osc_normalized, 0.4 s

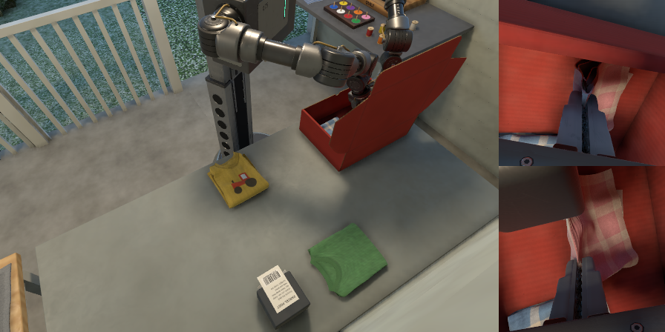R 543 80 863, 31 17 -94, 88 -43 21, 3. L 577 149 862, 13 -18 -97, 88 -43 20, 3. Base. Camera 654 -913 1777, -35 46 -82, 84 55 -5

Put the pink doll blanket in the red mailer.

[-0.046, 0.026, -0.043, 0.029, 0.053, -0.001, 0.90, -0.048, 0.025, -0.035, 0.021, 0.046, -0.001, 0.98, 0.000, 0.000, 0.000]
